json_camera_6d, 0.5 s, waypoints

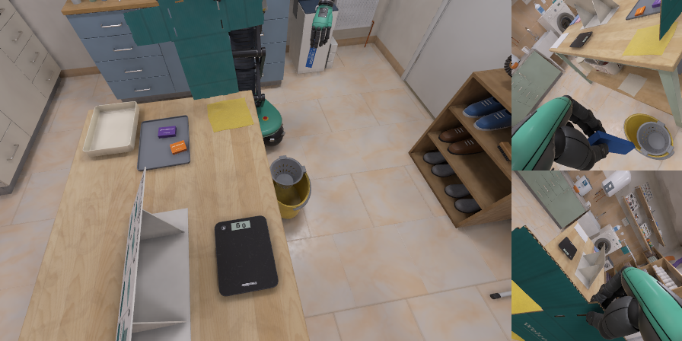R -130 -600 853, -25 78 58, 17 62 -76, 0, tips 15 37 124, 21 49 125, 5 49 125, -12 49 120, -28 48 109. L 255 -554 1077, 3 55 83, 28 -80 52, 9, tips 15 -33 125, 21 -57 126, 4 -57 126, -12 -50 122, -27 -52 109. Base. Camera 1657, -2 -55 -83
{"right": {"position": [-0.130, -0.600, 0.853], "rotation": [0.953, 0.096, 0.287, 0.168, 0.622, -0.765], "gripper": 0.000, "thumb": [0.015, 0.037, 0.124], "index": [0.021, 0.049, 0.125], "middle": [0.005, 0.049, 0.125], "ring": [-0.012, 0.049, 0.120], "little": [-0.028, 0.048, 0.109]}, "left": {"position": [0.255, -0.554, 1.077], "rotation": [-0.959, -0.223, 0.177, 0.283, -0.803, 0.525], "gripper": 0.009, "thumb": [0.015, -0.033, 0.125], "index": [0.021, -0.057, 0.126], "middle": [0.004, -0.057, 0.126], "ring": [-0.012, -0.050, 0.122], "little": [-0.027, -0.052, 0.109]}, "base": [0.000, 0.000, 0.000]}

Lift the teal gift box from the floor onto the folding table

{"right": {"position": [-0.102, -0.564, 0.846], "rotation": [0.946, 0.155, 0.286, 0.183, 0.473, -0.862], "gripper": 0.000, "thumb": [0.017, 0.064, 0.112], "index": [0.018, 0.030, 0.115], "middle": [0.005, 0.044, 0.123], "ring": [-0.012, 0.047, 0.118], "little": [-0.027, 0.048, 0.108]}, "left": {"position": [0.254, -0.554, 1.077], "rotation": [-0.959, -0.222, 0.177, 0.283, -0.803, 0.525], "gripper": 0.000, "thumb": [0.015, -0.039, 0.123], "index": [0.021, -0.054, 0.125], "middle": [0.004, -0.055, 0.125], "ring": [-0.013, -0.049, 0.122], "little": [-0.027, -0.052, 0.109]}, "base": [0.000, 0.000, 0.001]}
